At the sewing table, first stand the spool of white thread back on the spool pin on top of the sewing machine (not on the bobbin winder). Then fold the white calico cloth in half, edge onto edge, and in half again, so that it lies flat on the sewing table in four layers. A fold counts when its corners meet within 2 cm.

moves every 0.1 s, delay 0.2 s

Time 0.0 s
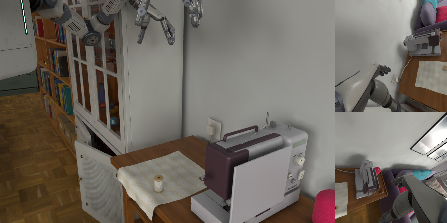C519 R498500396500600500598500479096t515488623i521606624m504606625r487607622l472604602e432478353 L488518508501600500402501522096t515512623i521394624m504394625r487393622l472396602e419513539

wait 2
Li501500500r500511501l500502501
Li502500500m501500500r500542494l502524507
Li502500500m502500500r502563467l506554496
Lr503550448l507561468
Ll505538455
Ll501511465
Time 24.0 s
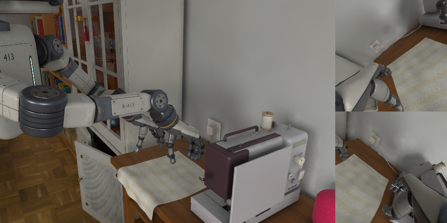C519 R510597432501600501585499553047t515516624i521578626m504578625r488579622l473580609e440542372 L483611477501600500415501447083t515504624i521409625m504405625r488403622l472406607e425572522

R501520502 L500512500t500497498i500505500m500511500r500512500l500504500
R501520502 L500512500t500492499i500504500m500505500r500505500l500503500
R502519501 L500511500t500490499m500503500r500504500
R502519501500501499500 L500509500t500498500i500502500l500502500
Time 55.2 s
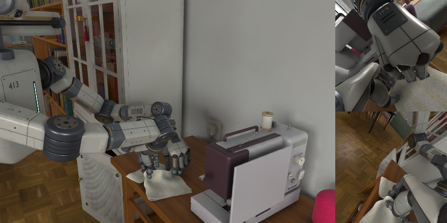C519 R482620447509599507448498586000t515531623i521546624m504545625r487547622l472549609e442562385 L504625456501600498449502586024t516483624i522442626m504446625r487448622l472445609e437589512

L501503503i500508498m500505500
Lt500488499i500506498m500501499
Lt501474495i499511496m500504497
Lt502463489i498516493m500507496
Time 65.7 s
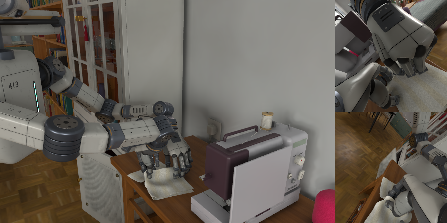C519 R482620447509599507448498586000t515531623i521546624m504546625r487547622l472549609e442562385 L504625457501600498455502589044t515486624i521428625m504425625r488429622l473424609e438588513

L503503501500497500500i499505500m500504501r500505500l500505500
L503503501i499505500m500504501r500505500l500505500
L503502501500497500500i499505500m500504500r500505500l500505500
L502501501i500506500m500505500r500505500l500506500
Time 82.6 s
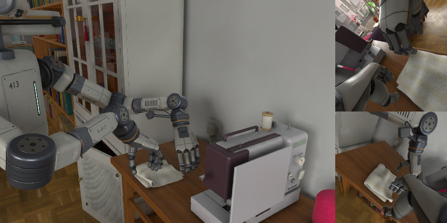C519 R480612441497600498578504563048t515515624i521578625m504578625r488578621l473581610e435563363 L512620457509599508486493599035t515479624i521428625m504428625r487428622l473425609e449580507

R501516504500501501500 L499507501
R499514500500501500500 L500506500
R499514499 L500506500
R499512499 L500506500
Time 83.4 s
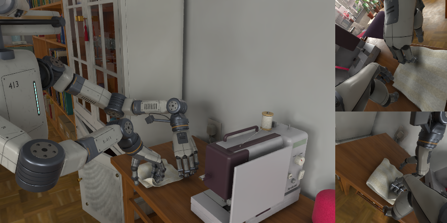C519 R481624444494600496580507560048t515515624i521578625m504577625r488578621l473581610e435569370 L511624458509599513487488598035t515479624i521429625m504428625r487428622l473425609e449580506

hold
L500502503
L501503504
L501503505i500498500
Rm501501501 L501503506
R500501500 L502503507
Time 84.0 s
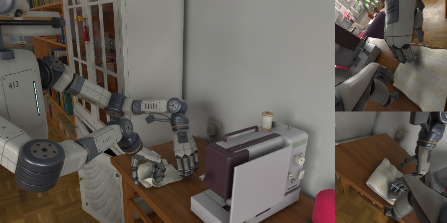C519 R481624444494600496580507560048t515515624i521578625m504578625r488578621l473581610e435569370 L512624459509599513487488598036t515479624i521428626m504428625r487428622l473425609e449580506

L502503506
hold
L500503503i499501500
Li499502500
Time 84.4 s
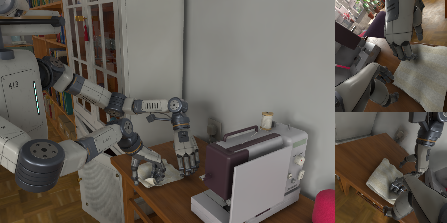C519 R481624444494600496580507560048t515515624i521578625m505578626r488578621l473581610e435569369 L512624460509599513487488598037t515479624i521426625m504428625r487428622l473425609e449580507

Rm499499500
hold
Li500502500
hold
Li500502500
hold
R498501498500503500500 Li500502500
R497501497500506500500
R496501496500508500500
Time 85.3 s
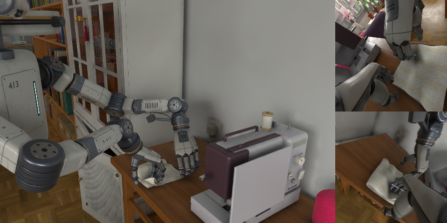C519 R481624444494600496580507560048t515515624i521578625m504578625r488578621l473581610e435569370 L512624461509599513487488598036t515479624i521428625m504428625r487428622l473425609e449580507

R496501496500508501500m501499500
hold
hold
Rm500497500
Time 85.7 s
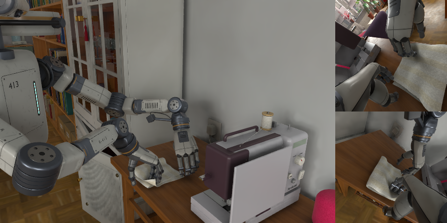C519 R479624443494600497586507551049t515515624i521578625m504579626r488578621l473581610e434571368 L512624461509599513487488598035t515479624i521428625m504428625r487428622l473425609e449580507

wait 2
R499502500 L501503503
L502503503
Rm499496499 L502503503
L502503504
hold
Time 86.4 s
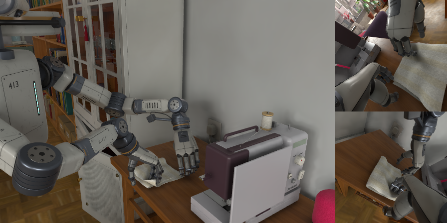C519 R479624443494600497586507551049t515515624i521578625m504579626r488578621l473581610e434571368 L512624461509599513487488598035t515479624i521428625m504428625r487428622l473425609e449580507

R500501500
R502495499
R504490497m500496499e504491498
R503490493
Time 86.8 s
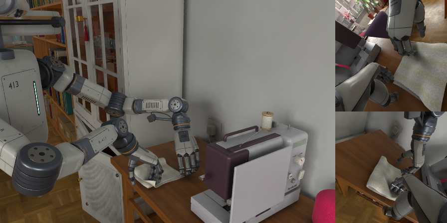C519 R479624443494600497586507551048t515515624i521578625m504579625r488578621l473581610e434571369 L513624461509599513487488598036t515479624i521428625m504428625r487428622l473425609e449580507

R499493490m500501500
R495497490m500503501 Li500499501
R493502491
R494506492
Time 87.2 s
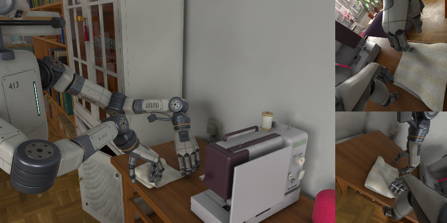C519 R479620440493600497586507551047t515515624i521578625m504575624r488578621l473581610e435568366 L513624462509599513487488598035t515479624i521429625m504428625r487428622l473425609e449580507

R495508495 Li500498500
R497509497
R499509499
R500506499
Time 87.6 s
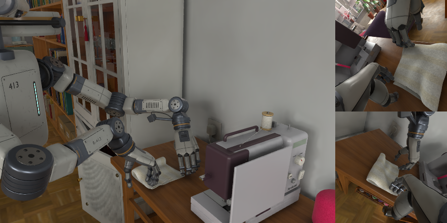C519 R477622437494600497586507551048t515515624i521578625m503578625r488578621l473581610e432569362 L513624462509599513487488598035t515479624i521429626m504428625r487428622l473425609e449580507

R500502500 Li499498500
hold
Ri500499501m501500500 Li500497500
hold
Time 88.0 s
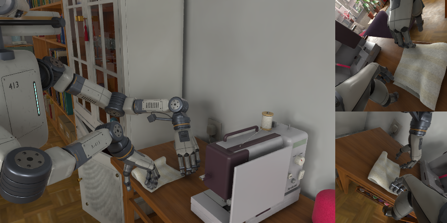C519 R476624436494600497586507551048t515515624i521578625m504578625r488578621l473581610e432570362 L513624462509599513487488598035t515479624i520429625m504428625r487428622l473425609e449580507

Li500497501
hold
R500499501i501499500
R499498502 Li500497501
R498498504
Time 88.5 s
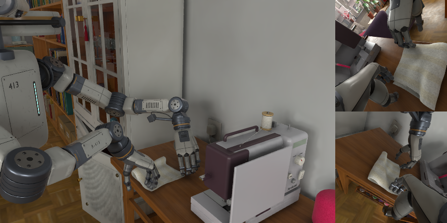C519 R476624436494600497586507551048t515515624i521578626m504578625r488578621l473581610e432570362 L513624462509599513487488598035t515479624i521428625m504428625r487428622l473425609e449580507

R498498505i500500499
R498499505
R497500505 Li501497500
hold
